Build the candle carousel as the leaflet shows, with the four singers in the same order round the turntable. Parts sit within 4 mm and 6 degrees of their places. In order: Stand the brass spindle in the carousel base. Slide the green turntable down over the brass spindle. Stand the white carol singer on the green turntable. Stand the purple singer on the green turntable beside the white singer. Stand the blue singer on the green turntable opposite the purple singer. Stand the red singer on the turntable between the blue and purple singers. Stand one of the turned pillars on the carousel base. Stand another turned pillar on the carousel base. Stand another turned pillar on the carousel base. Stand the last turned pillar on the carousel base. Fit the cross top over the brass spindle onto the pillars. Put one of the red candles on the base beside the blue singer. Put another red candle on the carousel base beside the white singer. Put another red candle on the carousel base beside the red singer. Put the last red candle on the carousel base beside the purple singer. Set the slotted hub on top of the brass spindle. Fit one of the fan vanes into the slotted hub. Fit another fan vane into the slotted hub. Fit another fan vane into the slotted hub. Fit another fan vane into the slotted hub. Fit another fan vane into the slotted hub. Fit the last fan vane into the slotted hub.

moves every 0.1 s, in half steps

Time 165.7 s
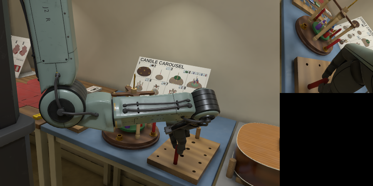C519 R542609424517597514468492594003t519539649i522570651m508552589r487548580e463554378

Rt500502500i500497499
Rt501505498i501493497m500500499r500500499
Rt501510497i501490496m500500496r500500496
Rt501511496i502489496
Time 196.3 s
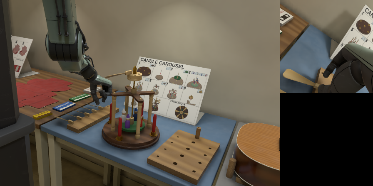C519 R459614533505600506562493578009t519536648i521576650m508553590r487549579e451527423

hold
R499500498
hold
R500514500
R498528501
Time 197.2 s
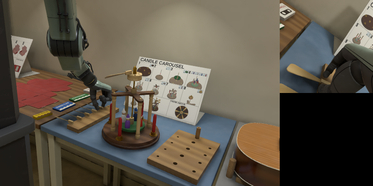C519 R459621533505600505562493578007t519537648i521575650m508553590r487549579e450525428

Ri500496500
Rt500503500i500496500
Rt500503500i500496500
Ri500496500
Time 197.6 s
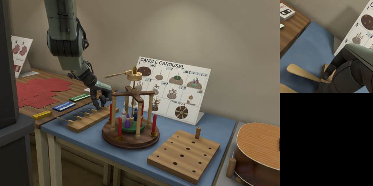C519 R459621533505600506562493578001t520541648i521570650m508553590r487549579e450525428

Rt500503500i501496500
Rt500503500i501496500
Ri501496500
Rt500501500i500499500
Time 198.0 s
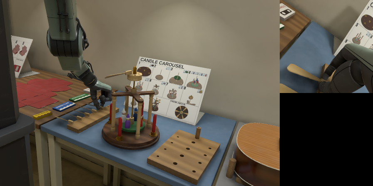C519 R459621533505600506562493578000t520543649i522567651m508553590r487549579e450525428

R500498500t501506498i501494497m500500498r500500498
R500494500t501512496i501488495m500499496r500500496
R500482500t501514495i502486494
R500470500i502487495m500500496r500500496
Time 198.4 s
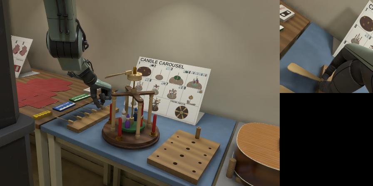C519 R459618533505600506562493578000t520545648i522566649m508552586r487549576e450525426

R504460495m500500496r500500497
R508452490500498500500m500500496r500500497
R516444480m500500496r500501497
R523440469501498502500
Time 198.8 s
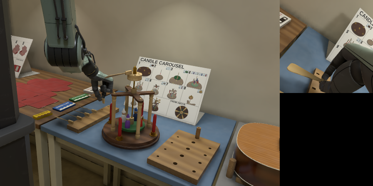C519 R462607530505600506561492579000t519545648i522566649m508552581r487549572e452530418

R528438463501498502500m500500496r500501497
R532430458500498500500
R536424456500498500500m500500497r500501497
R538422452500496500500
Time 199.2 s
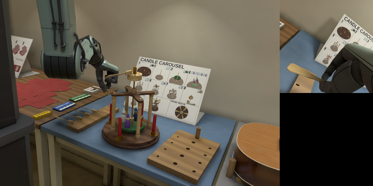C519 R469591520504600507560492580000t519545648i522566649m508552578r487550569e455535404

R542418442498496501500m500501498r500501498
R544414439499498503500
R547410436499498503500
R549410435498496501500
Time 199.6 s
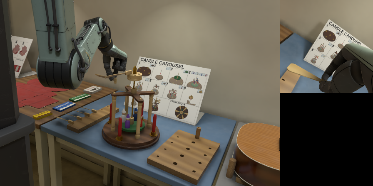C519 R478571506502600508558492581000t519545648i522566649m508553576r487551567e457537392

R549412435498496501500
R544414436498496501500
R541420438
R537430443498498501500
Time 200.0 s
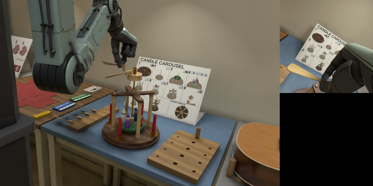C519 R487553492501600509555492583000t519545648i522566649m508553576r487551567e458538386

R535440451498498501500
R532454461498498501500
R526472469498498501500
R518492479
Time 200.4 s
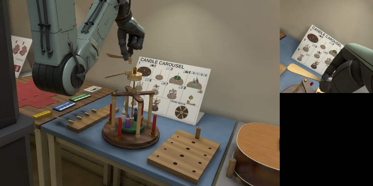C519 R493544484500600509554493584000t519545648i522566649m508553576r487551567e458538384

R508512490
R503518498
R500510500
hold
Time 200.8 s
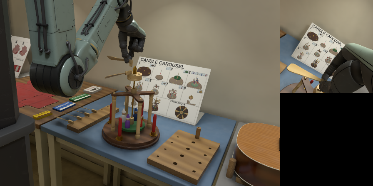C519 R494547483500600508554493584000t519545648i522566649m508553576r487551567e458538383

hold
R500500500
R500504500502500499500
R499508498503500498500
R499510498505500497500t503513496m500501500r500501500
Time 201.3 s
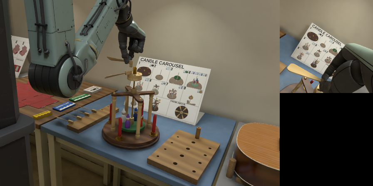C519 R494547483501600509554492584000t519545648i522566649m508553576r487551567e457538381

R499510498506500498500
R496510498506500498500
R499510498505500497500
R499510498505500497500
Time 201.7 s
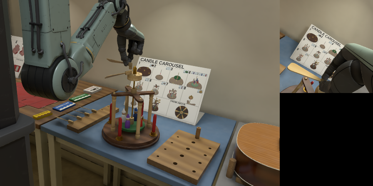C519 R494550483503599513554487583000t520545648i522566649m508554576r487552567e455538377

R499512498
R499510498504500500500
R499510498503500498500
R499512498
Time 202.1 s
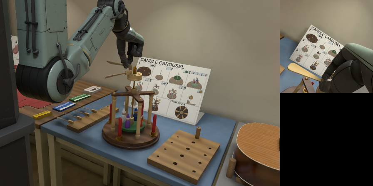C519 R494552483504599516553484583000t520545648i522566649m508554576r487552567e454538373

R500510500502500499500
R502510499
R502510499
R500510500
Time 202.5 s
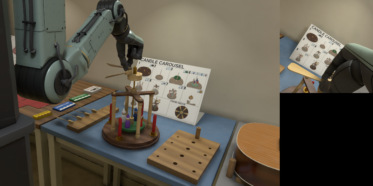C519 R494554483504598517553484583000t520545648i522566649m508554576r487552567e454538371

R500510500
R500510500
R500508500
hold
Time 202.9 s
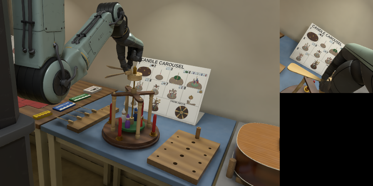C519 R494556483504598517553484583000t520545648i522566649m508554576r487552567e453538371

hold
Rt502512496i502488496
R502498499t501506498i501494498
Rt500499500i500500499
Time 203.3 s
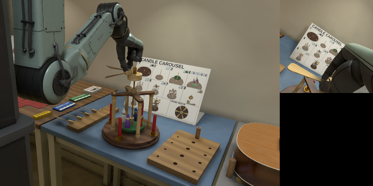C519 R494556483504598517553484583000t520544648i522566650m508554576r487552567e453538370

Ri500501500
hold
Rt500499500i500501500
Ri500501500
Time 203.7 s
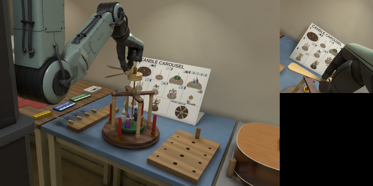C519 R494556483504598517553484583000t520543648i522568650m508554576r487552567e453538371

Rt500497500i499503500
R501498502
R501486502i499503500m500500502r500499503
R499474503t500498500i499503500m500498508r500499506
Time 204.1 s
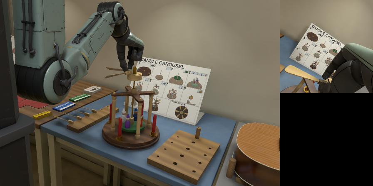C519 R494555483504598517553483583003t519540648i521571650m508554576r487552568e454538371

R495470508m500499505r500499506
R490472518500502500500t500499501m500499508r500499507
R479484537498504501500i500501501m500500506r500499506
R466496558497504499500t500497500i499503500m500500506r500498505
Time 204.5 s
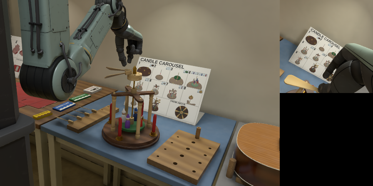C519 R492550486504598517554483582005t519539648i521573650m508553584r487550575e456538377

R456512576497504499500t500497500
R448526586496506500500i500502500m499500502r500499502
R442546584496506500500
R440564574497504502500
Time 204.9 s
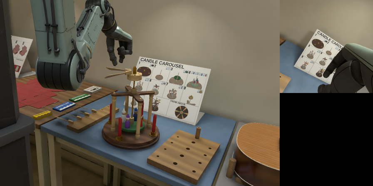C519 R480556505505599513558487580009t519536649i521576650m508553589r487548580e457537392

R443580556497504502500
R445590540498504501500
R445598533498502501500
R446600527497502502500
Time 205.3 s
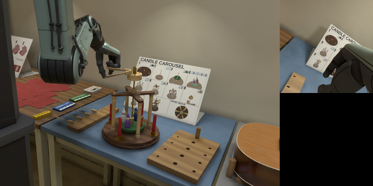C519 R468575515505599509561490579009t519536649i521576650m507553589r487548580e455536399

R448604526
R450606522498500501500
R457600518498500501500
R465590513498502501500
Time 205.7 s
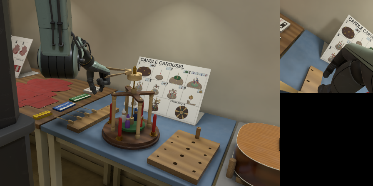C519 R457598521505600506561492579009t519536649i521576650m507553589r487548580e452534405

R477576508
R484564505500500500500
R494548502
R500532500
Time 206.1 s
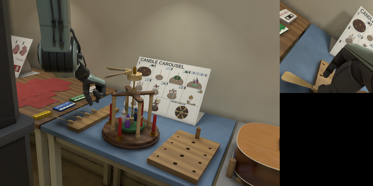C519 R453612522505600505562493578009t519536649i521576650m507553589r487548580e450532411

R502516499
R502504499
hold
hold
